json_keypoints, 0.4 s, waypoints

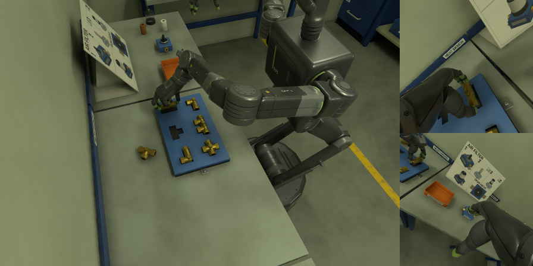R 255 -460 224, 0 0 -100, 100 0 0, 96, tips 15 -12 123, 21 106 124, 4 106 125, -13 107 122, -28 104 102. L 532 -89 57, 0 0 -100, -100 -2 0, 63, tips 16 -7 125, 24 -85 125, 6 -85 125, -10 -43 56, -22 -41 51. Camera 610 658 835, -17 -58 -80, -96 28 -1
{"right": {"points": [255.5, -460.2, 344.2, 197.3, -460.1, 224.3, 313.3, -460.1, 224.1], "thumb": [15.0, -12.0, 123.1], "index": [21.1, 105.7, 124.2], "middle": [4.0, 106.2, 125.3], "ring": [-12.5, 106.7, 121.6], "little": [-28.1, 104.4, 102.2]}, "left": {"points": [531.9, -88.9, 176.6, 490.3, -89.6, 56.7, 572.9, -87.6, 56.5], "thumb": [15.9, -7.1, 124.7], "index": [24.0, -84.8, 125.2], "middle": [6.2, -84.6, 125.2], "ring": [-9.8, -42.8, 55.6], "little": [-21.9, -41.5, 50.5]}}

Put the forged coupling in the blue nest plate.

{"right": {"points": [255.8, -459.8, 344.3, 197.5, -460.0, 224.4, 313.5, -459.7, 224.1]}, "left": {"points": [532.1, -86.2, 172.9, 497.7, -86.3, 53.1, 565.5, -85.5, 52.8], "thumb": [17.1, -29.2, 122.6], "index": [23.4, -74.3, 124.5], "middle": [6.3, -73.3, 123.3], "ring": [-9.9, -43.0, 55.2], "little": [-21.2, -40.7, 51.1]}}
